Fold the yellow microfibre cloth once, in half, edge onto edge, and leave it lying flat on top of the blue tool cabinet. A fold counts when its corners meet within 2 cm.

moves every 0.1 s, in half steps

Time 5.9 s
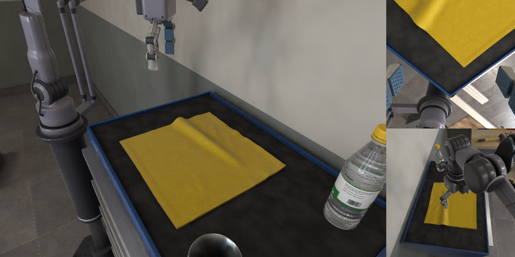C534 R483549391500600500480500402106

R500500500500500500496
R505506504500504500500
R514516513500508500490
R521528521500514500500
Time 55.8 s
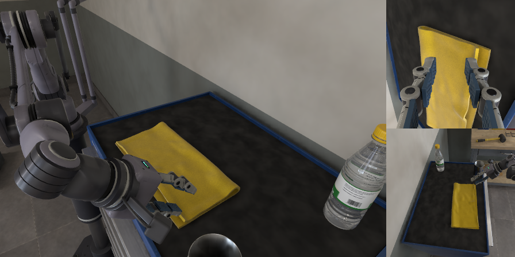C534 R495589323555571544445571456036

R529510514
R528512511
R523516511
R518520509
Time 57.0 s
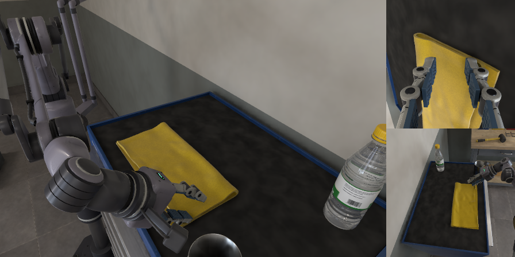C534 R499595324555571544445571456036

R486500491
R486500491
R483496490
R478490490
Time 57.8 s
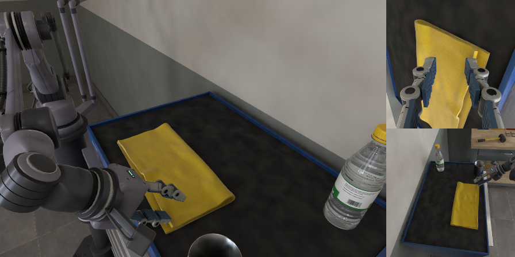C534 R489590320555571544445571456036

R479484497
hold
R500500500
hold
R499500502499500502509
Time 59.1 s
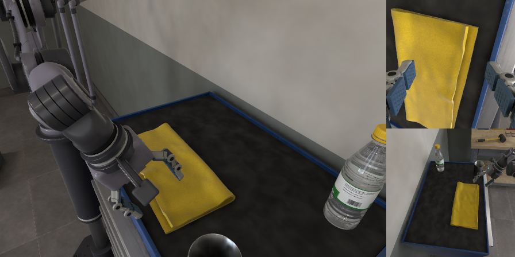C534 R485586325532591525427541446084

R494492513481504526500
R494492513482504523509
R497494512483502521500
R497496510487502518500
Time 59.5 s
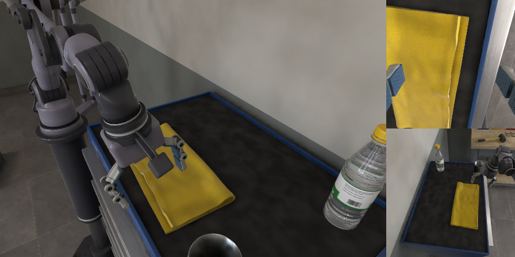C534 R484584328516598511420519444106

R497498505493502510500
R499500502
hold
hold
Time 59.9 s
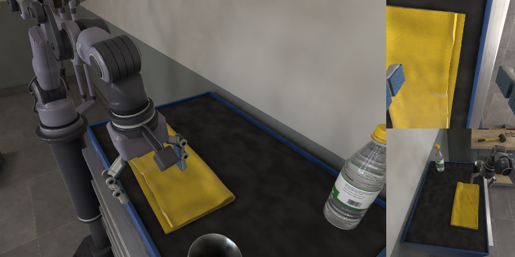C534 R484584329511599508418514444106

R491496514
R482492529
R475490539
R469490545501500498500
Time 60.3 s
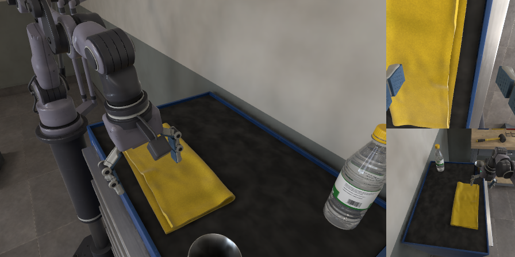C534 R480582334512599508418514444106

R466488552
R463490558503500499500
R461492563503500499500
R458492564504500497500
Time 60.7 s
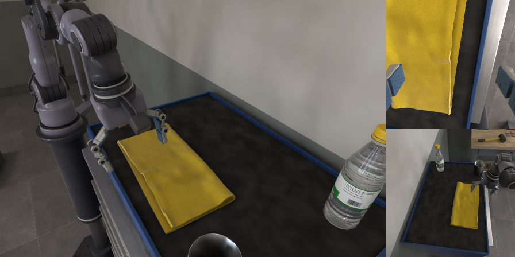C534 R472580346513599509419516444106

R456494568
R455498570
R457500570501498498500
R459502567504498497500
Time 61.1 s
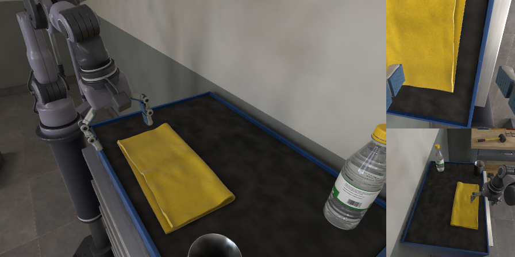C534 R463580361515598510419518444106

R461502563
R462502560503500499500
R467504555
R469504550501500498500
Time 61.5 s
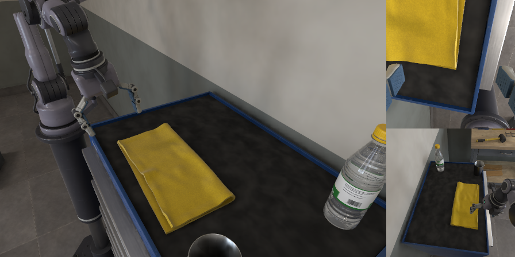C534 R455580374516598511420520444106

R475504543
R479504534
R489502519502500501500
hold
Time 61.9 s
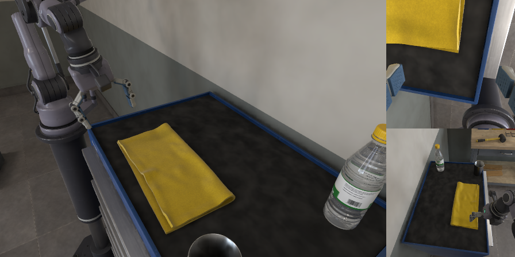C534 R450581381517598511420520444106

hold
hold
R500484500499500502500
R500468500498500504500
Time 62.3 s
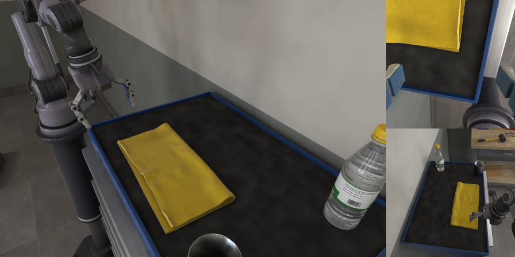C534 R450580382516598512419520444106

R502456501495500506500
R502450501494500508500
R501446503494500508500
R502446501497500507500
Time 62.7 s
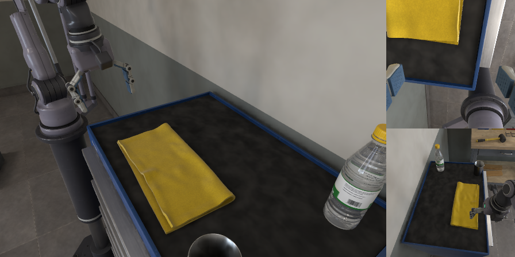C534 R451569382511599508419513444106

R502454501497500507500
R500462500496500505500
R500478500496500503500
hold
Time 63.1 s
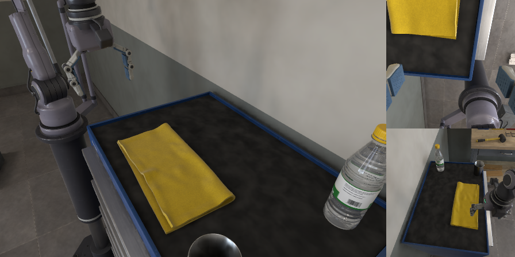C534 R451561382507600505418508443106

hold
hold
hold
hold
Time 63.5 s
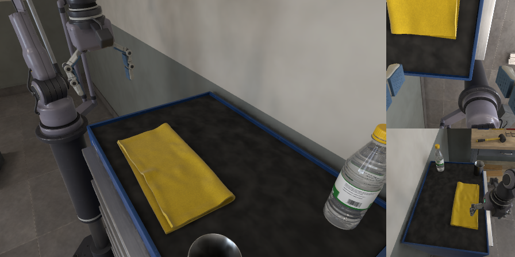C534 R451561382507600505418508443106

hold
hold
hold
hold
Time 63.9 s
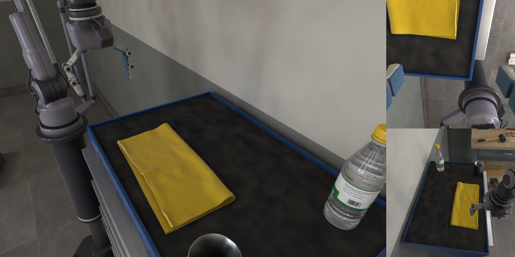C534 R451561382507600505418508443106

done
